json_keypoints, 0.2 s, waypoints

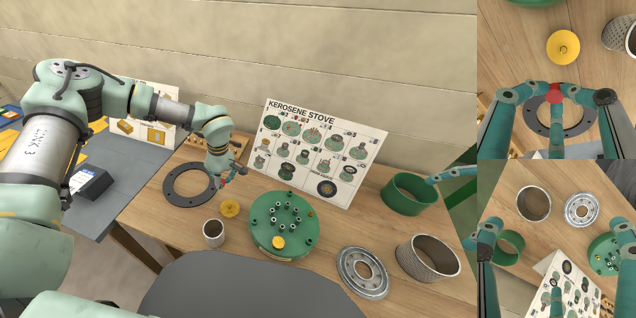R 379 -401 297, 0 0 -100, 1 100 0, 142, tips 0 -82 147, 71 41 147, -71 41 147. L 481 150 120, -1 0 -100, -100 -9 1, 18, tips 0 15 146, 17 -9 146, -16 -9 146. Base. Camera 105 14 641, 68 14 -72, 20 -98 0
{"right": {"points": [378.9, -400.9, 417.5, 377.8, -482.2, 297.6, 379.2, -320.1, 297.3], "thumb": [0.0, -81.8, 146.7], "index": [70.7, 40.8, 146.7], "middle": [-70.8, 40.7, 146.7]}, "left": {"points": [482.3, 149.5, 240.0, 461.9, 147.9, 120.2, 500.1, 151.4, 119.8], "thumb": [0.0, 14.6, 145.5], "index": [16.5, -9.4, 145.8], "middle": [-15.7, -8.9, 145.6]}, "base": [0.0, 0.0, 0.000]}

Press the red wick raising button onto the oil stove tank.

{"right": {"points": [378.6, -400.7, 417.7, 377.6, -482.1, 297.9, 379.0, -320.0, 297.4], "index": [70.7, 40.7, 146.8]}, "left": {"points": [527.7, 102.1, 244.8, 515.5, 101.8, 124.8, 539.2, 103.5, 124.7], "thumb": [0.0, -4.4, 135.0], "index": [-8.6, 4.6, 129.5], "middle": [9.2, 5.2, 128.8]}, "base": [0.0, 0.1, 0.000]}
